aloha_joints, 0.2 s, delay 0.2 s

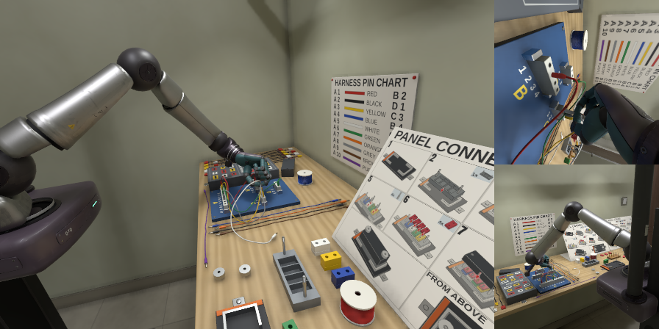R joints -28 63 14 75 -84 72 69, 613 177 64, 0 -79 -62, 100 0 0, 0, tips 17 40 106, 20 49 107, 7 44 66, -10 40 59, -21 40 53. Torso joints 663. Base. Camera 482 -495 405, 13 93 -35, 98 -18 -12
[-0.492, 1.104, 0.247, 1.308, -1.473, 1.258, 1.201, 0.00, 0.017, 0.040, 0.106, 0.020, 0.049, 0.107, 0.007, 0.044, 0.066, -0.010, 0.040, 0.059, -0.021, 0.040, 0.053, 0.663, 0.000, 0.000, 0.000]

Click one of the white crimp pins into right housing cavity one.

[-0.501, 1.132, 0.239, 1.310, -1.478, 1.250, 1.229, 0.00, 0.018, 0.044, 0.104, 0.021, 0.045, 0.105, 0.007, 0.044, 0.067, -0.010, 0.042, 0.059, -0.022, 0.040, 0.054, 0.662, 0.000, 0.000, 0.000]
